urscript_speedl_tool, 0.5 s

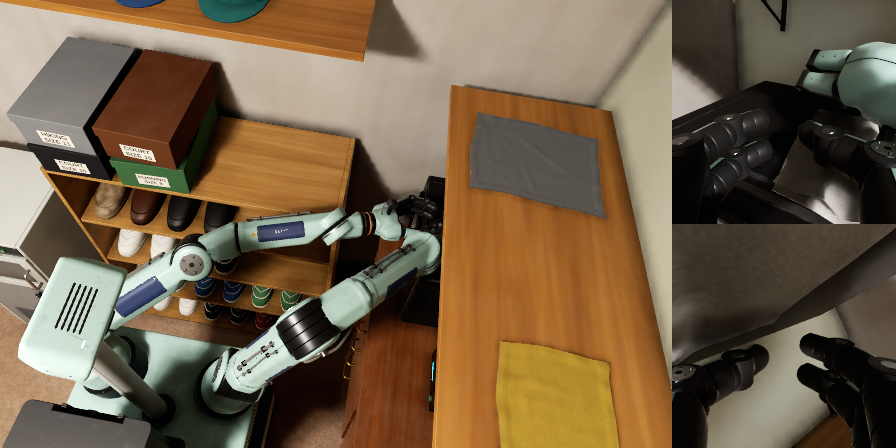R 501 1058 678, 84 32 45, -28 -45 85, 26, tips 0 -25 177, 15 23 178, -15 24 178. L 334 1057 713, 96 14 23, 25 -14 -96, 24, tips 0 24 177, 15 -23 178, -15 -22 178. Camera 1398, 6 84 54, 100 -7 0

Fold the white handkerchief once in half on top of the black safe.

speedl(in_tool([-0.005, 0.006, -0.004, 0.00, 0.00, 0.00]), a=5) # right
rq_move(200) # right
set_thumb([0.000, 0.000, 0.000]) # right
set_index([0.000, 0.000, 0.000]) # right
set_middle([0.000, 0.000, 0.000]) # right
speedl(in_tool([0.013, -0.007, -0.018, 0.00, 0.00, 0.00]), a=5) # left
rq_move(198) # left
set_thumb([0.000, 0.003, 0.000]) # left
set_index([0.000, -0.002, 0.000]) # left
set_middle([0.000, -0.003, 0.000]) # left
